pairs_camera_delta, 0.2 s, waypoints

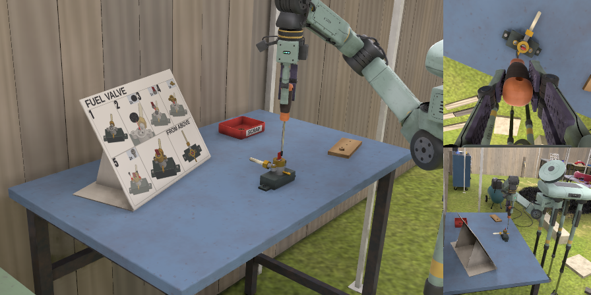R 169 -138 1434, -3 94 35, 26 -33 91, 31. Base. Camera 631, 3 -94 -35

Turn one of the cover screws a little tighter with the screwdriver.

position x=-11 y=+3 z=+0 rotation rx=+0.4 ry=-8.6 rz=-2.7 grip=-31 | base forward=+0 left=+0 turn_left=+0.0
